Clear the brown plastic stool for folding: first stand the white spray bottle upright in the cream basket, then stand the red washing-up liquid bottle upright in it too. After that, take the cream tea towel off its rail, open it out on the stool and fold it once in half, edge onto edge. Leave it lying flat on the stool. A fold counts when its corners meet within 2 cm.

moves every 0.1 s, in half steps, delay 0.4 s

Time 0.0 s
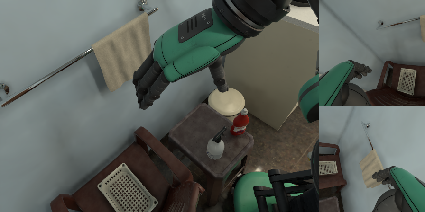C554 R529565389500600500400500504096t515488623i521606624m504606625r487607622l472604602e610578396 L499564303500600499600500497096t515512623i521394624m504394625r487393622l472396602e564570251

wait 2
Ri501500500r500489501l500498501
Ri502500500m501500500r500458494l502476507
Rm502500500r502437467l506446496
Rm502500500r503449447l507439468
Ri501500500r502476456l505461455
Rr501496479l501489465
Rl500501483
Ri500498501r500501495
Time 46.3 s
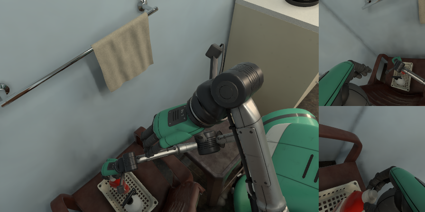C554 R415741324490599501401490513021t514530624i523566625m506565626r490543556l478542551e524709347 L494608303504600499600496497096t515512623i521394624m504394625r487393622l472396602e544619249

hold
hold
hold
R502494501
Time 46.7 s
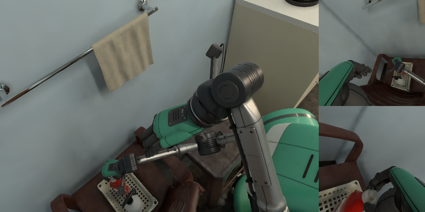C554 R415742324489599501401489513021t514530624i523566625m506565626r490543556l478542551e524710347 L494608303504600499600496497096t515512623i521394624m504394625r487393622l472396602e544619249

Rt505535484m500483492
hold
hold
R503498500 L503498500
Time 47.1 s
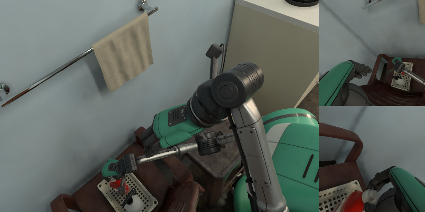C554 R415742324489599501401489513021t514530624i523566625m506565626r490543556l478542551e524710347 L494608303504600499600496497096t515512623i521394624m504394625r487393622l472396602e544619249

R503502500
R503506500
R501508498
R501506498
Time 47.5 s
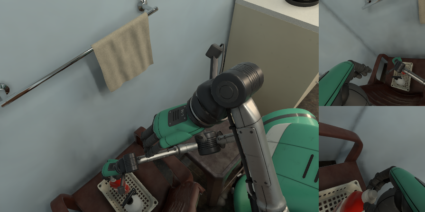C554 R415742324489599501401489513021t514530624i523566625m507565626r490543556l478542551e524710347 L494608303504600499600496497096t515512623i521394624m504394625r487393622l472396602e544619249

R501506498500500500500t503527489i498483494m499487494
Rt501510498i499494499m500496499
Rt500499500i500501500m500501500
Rt500499500i500502500
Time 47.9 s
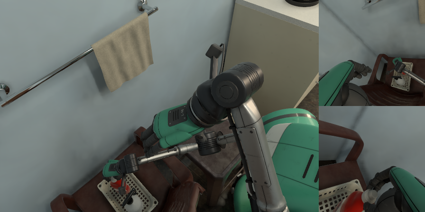C554 R415744324489599501401489513021t514529624i523566625m507565626r490543556l478542551e525711347 L494608303504600499600496497096t515512623i521394624m504394625r487393622l472396602e544619249

Rt500499500i500502500m500502500
Rt500499500i499502500m500502500
Rt500494500i499505500m500505500r500499501l500499501
Rt500490499i499511499m500510499r500500503
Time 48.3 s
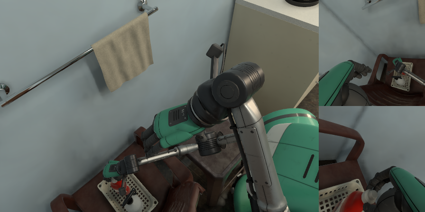C554 R415745323489599501401489513025t515527624i524568626m507566626r490543556l478542551e525711346 L494608303504600499600496497096t515512623i521394624m504394625r487393622l472396602e544619249

Rt500487500i500516499m500512499r500499504l501498505
Rt500491500i500510499r500497505l501499504
Ri501501500r500498506l501498504
Rr500500503l501498503
